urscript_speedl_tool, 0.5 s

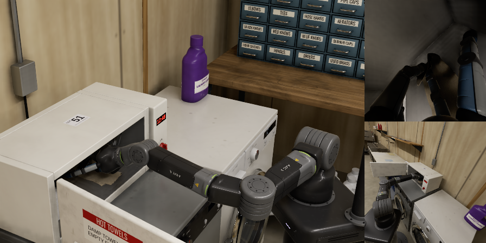R -300 920 1537, -81 41 43, 36 91 -19, 0, tips 0 -8 149, 99 0 141, 1 6 151, -90 0 145. Camera 1845, 1 44 90, 100 -2 0

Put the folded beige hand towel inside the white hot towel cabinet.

speedl(in_tool([0.000, -0.030, 0.008, 0.07, 0.00, 0.00]), a=5)
rq_move(255)
set_thumb([0.000, -0.050, 0.024])
set_index([0.024, 0.000, -0.019])
set_middle([-0.001, 0.072, 0.031])
set_ring([-0.042, 0.000, -0.025])
